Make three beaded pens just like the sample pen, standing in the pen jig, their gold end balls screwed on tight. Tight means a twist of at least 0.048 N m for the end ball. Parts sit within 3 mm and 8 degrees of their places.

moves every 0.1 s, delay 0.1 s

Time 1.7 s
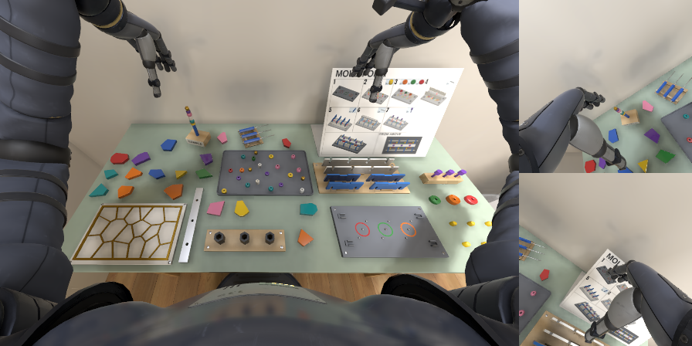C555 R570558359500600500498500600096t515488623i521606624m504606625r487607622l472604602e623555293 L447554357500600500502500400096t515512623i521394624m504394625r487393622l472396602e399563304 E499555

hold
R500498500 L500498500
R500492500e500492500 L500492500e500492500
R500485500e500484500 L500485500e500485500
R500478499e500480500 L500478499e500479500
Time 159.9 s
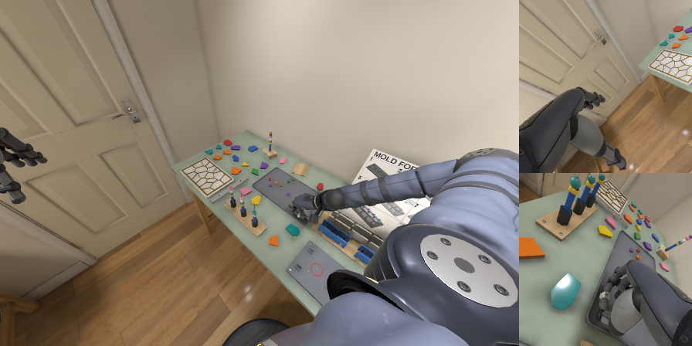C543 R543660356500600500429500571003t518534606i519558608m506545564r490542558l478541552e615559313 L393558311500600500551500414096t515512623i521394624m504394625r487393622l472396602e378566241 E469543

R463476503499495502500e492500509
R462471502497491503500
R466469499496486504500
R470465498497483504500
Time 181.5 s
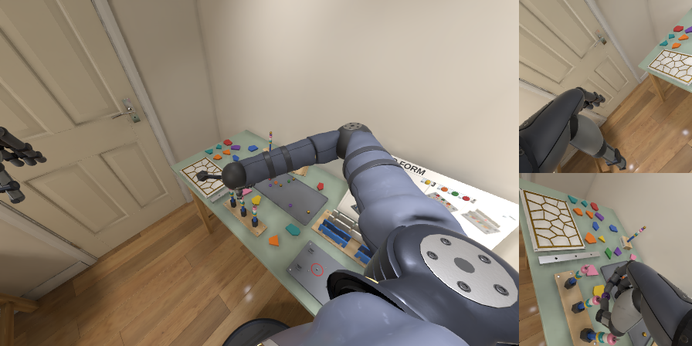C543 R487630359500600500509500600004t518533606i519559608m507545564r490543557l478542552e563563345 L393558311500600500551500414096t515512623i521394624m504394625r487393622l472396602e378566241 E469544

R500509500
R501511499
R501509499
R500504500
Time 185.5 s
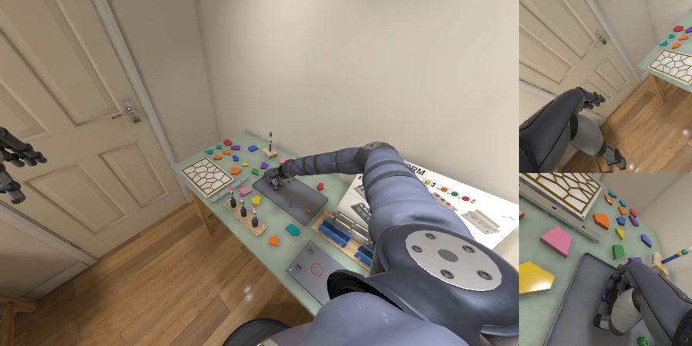C543 R518668402500600500443500582014t518527606i517567608m507543574r490540566l479539560e580572339 L393558311500600500551500414096t515512623i521394624m504394625r487393622l472396602e378567241 E469544

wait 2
Rt500505500i501495500
hold
Ri500495500
Rt500502500i500495500
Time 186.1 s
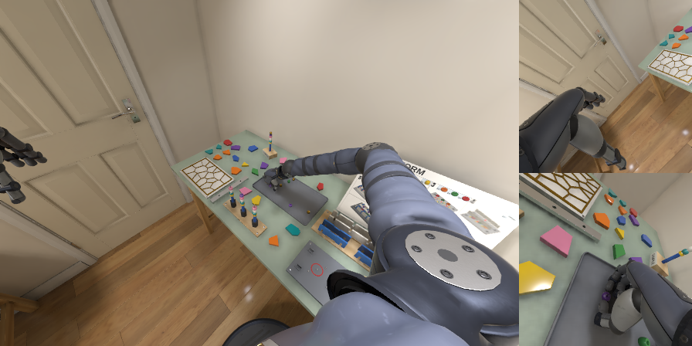C543 R518668402500600500443500582007t518531607i518563608m507543574r490540566l479539560e580572339 L393558311500600500551500414096t515512623i521394624m504394625r487393622l472396602e378567241 E469544

Ri500495500
Rt500502500i501495500
Rt500500499i500499499
Rt500502498i500498498m500500497r500501498l500500498
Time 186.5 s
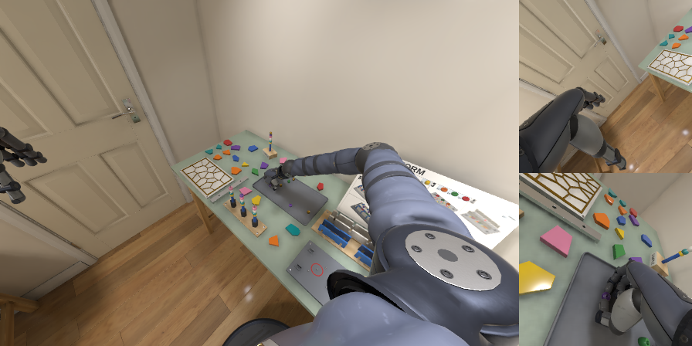C543 R518668402500600500443500582005t517532607i518559608m507543574r490540566l479539560e580572339 L393558311500600500551500414096t515512623i521394624m504394625r487393622l472396602e378567241 E469544

Rr500500497
Rt501504499i501496499m500500497r500500497l500500497
Rm500500497r500500497
Rt500503499m500500497r500500497l501500498
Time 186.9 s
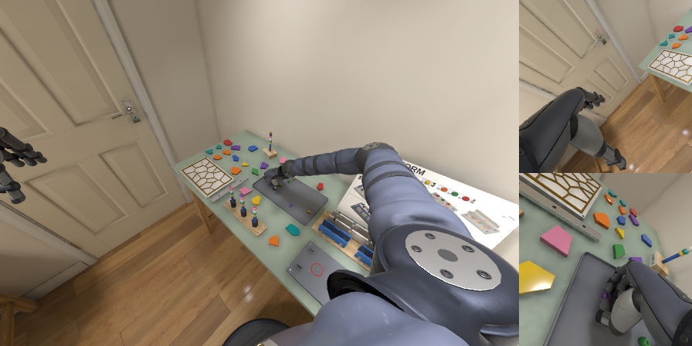C543 R518668402500600500443500582004t518533606i518559608m507543571r490540563l479539557e580572339 L393558311500600500551500414096t515512623i521394624m504394625r487393622l472396602e378567241 E469544

Rm500500497r500500497l501501498
hold
Rm500500497r500501498l500500498
R500494500
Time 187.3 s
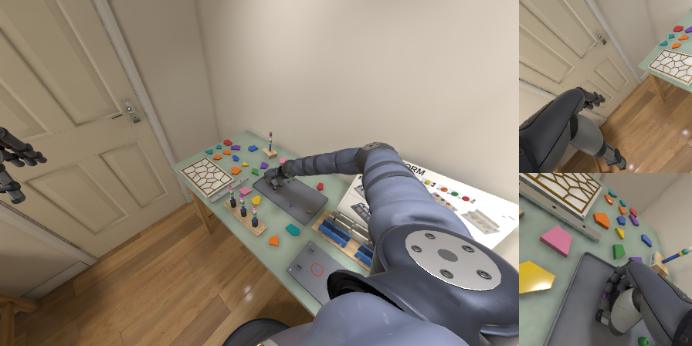C543 R518668402500600500443500582003t518533606i519559608m507543567r490540560l479540555e580572339 L393558311500600500551500414096t515512623i521394624m504394625r487393622l472396602e378567241 E469544

R500485500m500501498r500501498l500501498
R495475496500501500500
R486468490500502500500
R478465484500503500500r499501499
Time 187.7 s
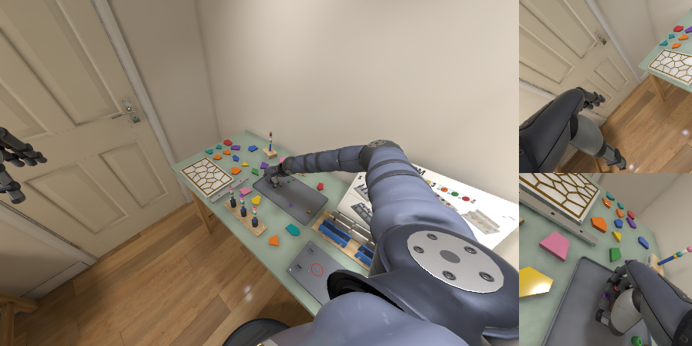C543 R517660401500600500444500583004t518533606i519559608m507544565r491541558l479541552e583568338 L393558311500600500551500414096t515512623i521394624m504394625r487393622l472396602e378567241 E469544

R472466480500504500500e502488501
R469468478499504500500e497489503
R467470477499503500500e494490504
R467471476500503500500e491492505
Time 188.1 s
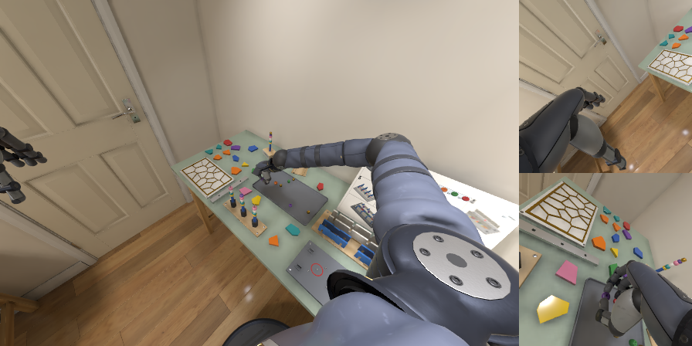C543 R503644391500600500449500586004t518533606i519559608m507544565r490542557l479541552e583564339 L393558311500600500551500414096t515512623i521394624m504394625r487393622l472396602e378567241 E469544

R466471475500503500500e488492506
R466472475500504500500
R465473476500504500500
R466474476499503500500
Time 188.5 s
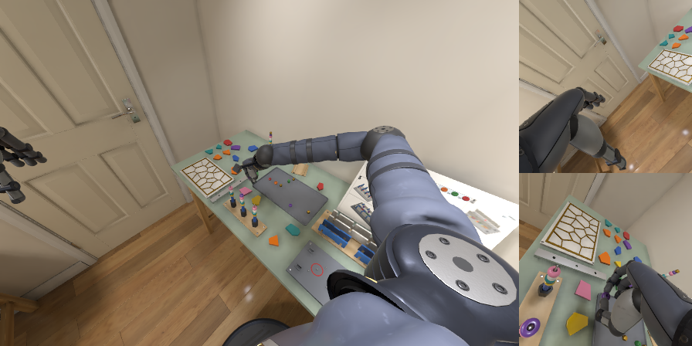C543 R490633382500600500453499588004t518533606i519559608m507544565r490542557l479541552e576561342 L393558311500600500551500414096t515512623i521394624m504394625r487393622l472396602e378567241 E469544

R466476476499503500500i500495497
R471482479500503500500e476492507
R478490484500502500500
R487496491
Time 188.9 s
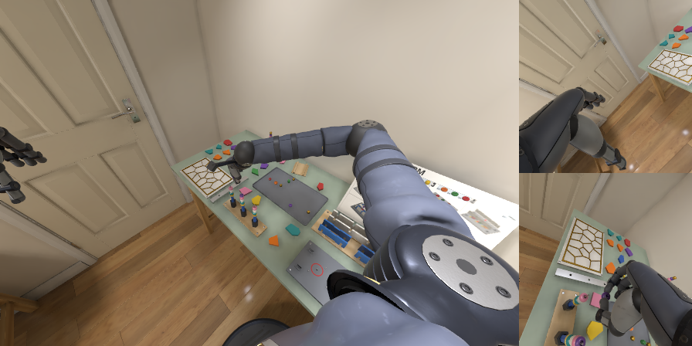C543 R477624373499600500457500590004t518533606i518558608m507544565r490542557l479541552e567559345 L394558311500600500551500414096t515512623i521394624m504394625r487393622l472396602e378567241 E469544

R495500496
hold
hold
hold
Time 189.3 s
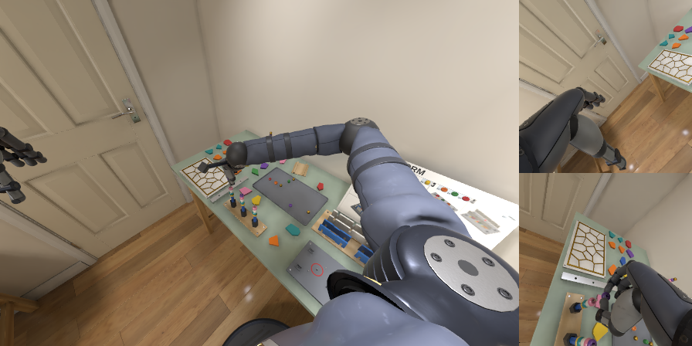C543 R475624371499600500457500590004t518533606i518558608m507544565r490542557l479541552e565559345 L393558311500600500551500414096t515512623i521394624m504394625r487393622l472396602e378567241 E469544

R500507500
R500513499
R500514499
R500511500
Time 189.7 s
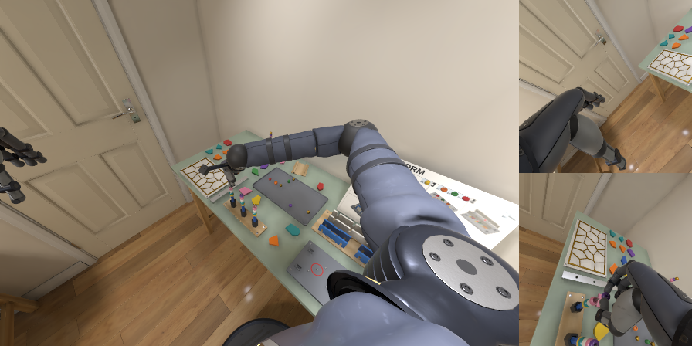C543 R475628371499600500457500590004t518533606i518558608m507544565r490542557l479541552e565561345 L393558311500600500551500414096t515512623i521394624m504394625r487393622l472396602e378567241 E469544

R501509500
R500509499
R500510500
R500511500
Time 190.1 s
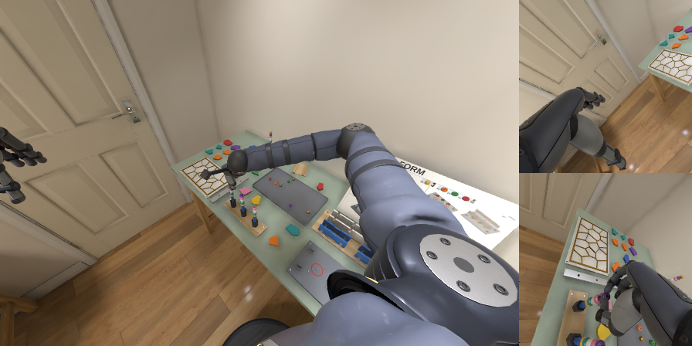C543 R474632371499600500457500590004t518533606i518558608m507544565r490542557l479541552e564563345 L393558311500600500551500414096t515512623i521394624m504394625r487393622l472396602e378567241 E469544

hold
R500502500
hold
hold
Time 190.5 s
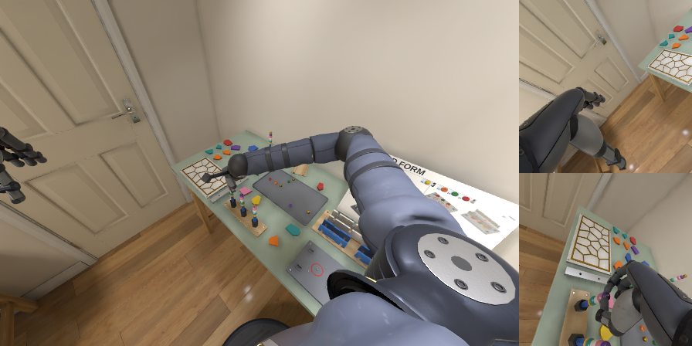C543 R475634371499600500457500590004t518533606i518558608m507544565r490542557l479541552e564564345 L393558311500600500551500414096t515512623i521394624m504394625r487393622l472396602e378567241 E469544

hold
Rt500502499i501496498
R500501500t500501500i500499499
Rt500499500i500501500
R501498500t500497500i500502500
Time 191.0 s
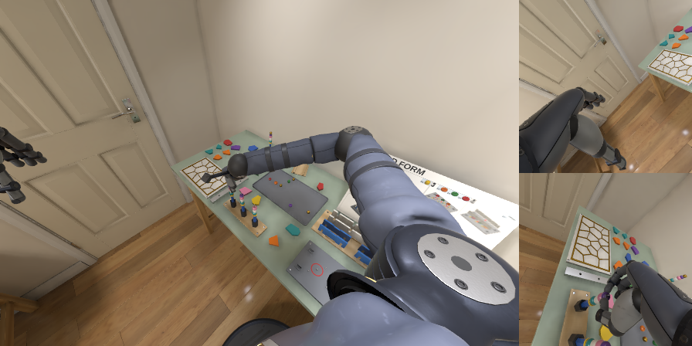C543 R474634371499600500457500590004t518533606i518559608m507544565r490542557l479541552e564564345 L393558311500600500551500414096t515512623i521394624m504394625r487393622l472396602e378567241 E469544

R501489500t500496500i500503500
R503480500500501500500t500496500i500504500e502486501
R513479499500502500500t499497500i499506500m500499504r500499504l500498502e512485499
R526484499500502499500m500500506l501498503e525491495
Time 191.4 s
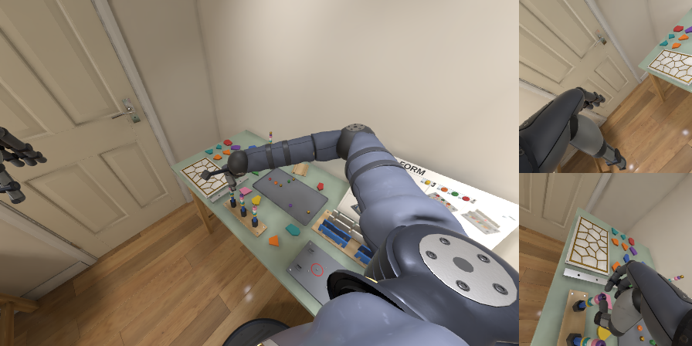C543 R477627371499600500459500591011t518528606i518564608m507544566r490541558l479541553e567560345 L394557311500600500551500414096t515512623i521394624m504394625r487393622l472396602e378566241 E469544

R539494500500502500500m500500506l501498503e536497490
R547503500500503500500m499500505r500500502l500500504e540498487
R549511500500503500500r500500502
R548515501500503500500m500500502r500500502l500500503
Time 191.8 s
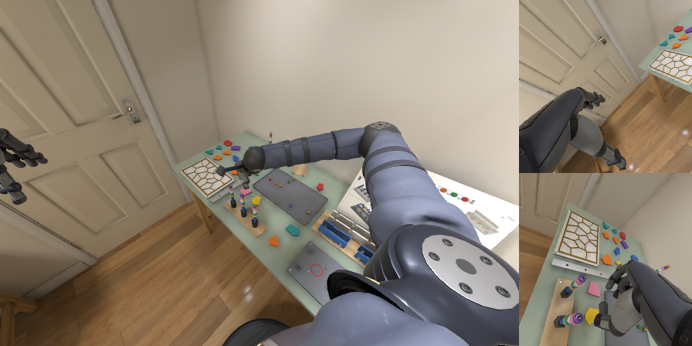C543 R493628371500600500462500592013t517527606i517567608m506544573r490541562l479539557e583560339 L393558311500600500551500414096t515512623i521394624m504394625r487393622l472396602e378567241 E469544

R547519500499504500500r500500502
R546522499499504499500m500500501r500500502
R544524500500503499500r500500502
R543526500500503500500
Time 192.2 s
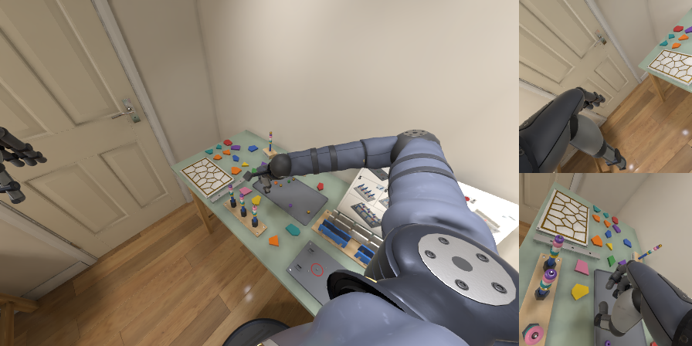C543 R515637371500600500467500594013t517527606i517567608m506543574r490541565l479539559e598561331 L393558311500600500551500414096t515512623i521394624m504394625r487393622l472396602e378567241 E469544

R542528500500503500500
R541530500500503500500
R538531500500503500500
R534531500500504500500
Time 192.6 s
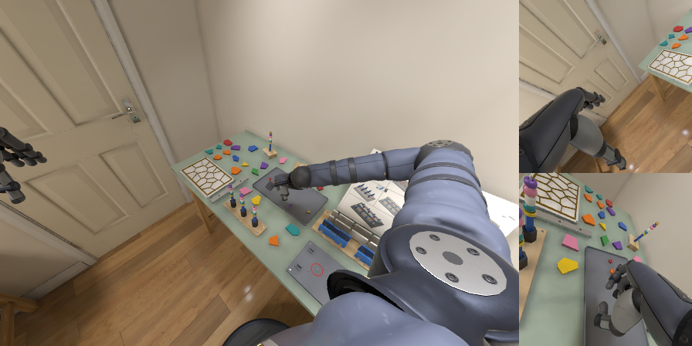C543 R531648371500600500471500596013t517527606i517567608m506543574r490541565l479539559e607563323 L393558311500600500551500414096t515512623i521394624m504394625r487393622l472396602e378567241 E469544

R526527500
R516521500501502500500
R507511500
hold
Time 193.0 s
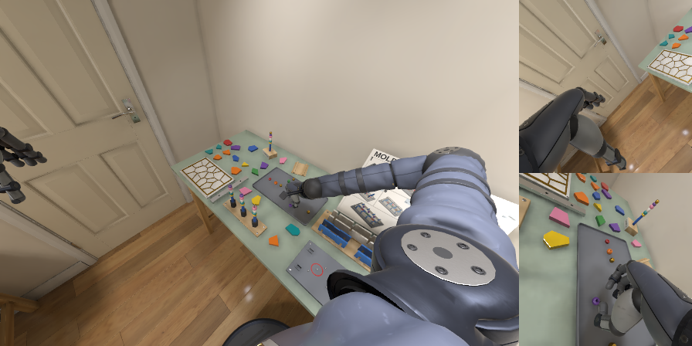C543 R540659371500600500474500597013t517527606i517567608m506543574r490541565l479539559e608564321 L393558311500600500551500414096t515512623i521394624m504394625r487393622l472396602e378567241 E469544

R500500500
hold
R500501500
R499507500e495500505
R499513501499499499500
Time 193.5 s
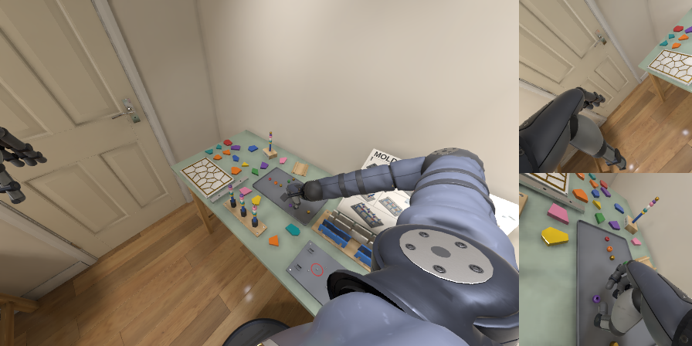C543 R540660371500600500475500597013t517527606i517567608m506543574r490541565l479539559e607565322 L393558311500600500551500414096t515512623i521394624m504394625r487393622l472396602e378567241 E469544

R499514501
R500514500
R500511499
R500509500
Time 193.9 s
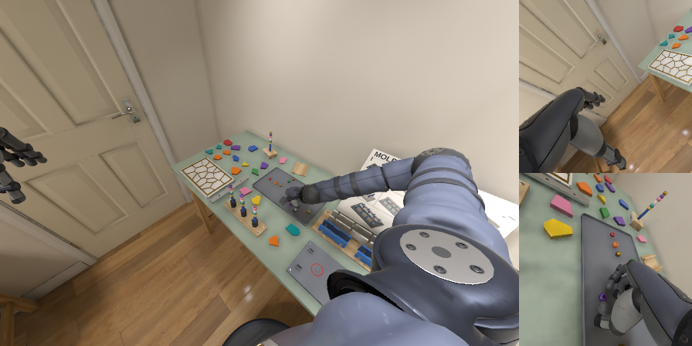C543 R540667371501600499474501596013t517527606i517567608m506543574r490541565l479539559e605567324 L393558311500600500551500414096t515512623i521394624m504394625r487393622l472396602e378567241 E469544

R500505500
hold
R500500500
hold
Rt500504500i500496500
Rt501505500i501495500
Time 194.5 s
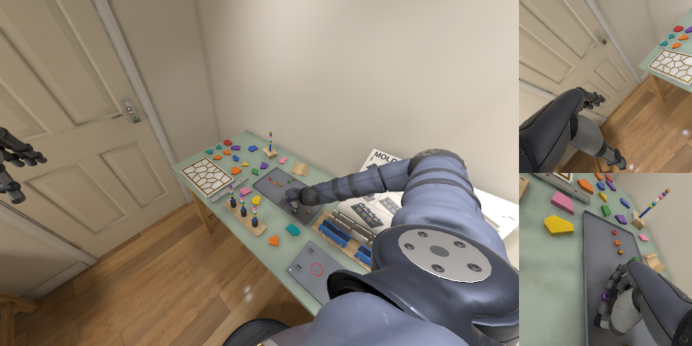C543 R540668371501600500474501596012t517528606i517566608m506543574r490541565l479539559e604567325 L393558311500600500551500414096t515512623i521394624m504394625r487393622l472396602e378567241 E469544

Ri501495500
Rt500502500i501495500
Rt500501500i501495500
Rt499502500i500495500
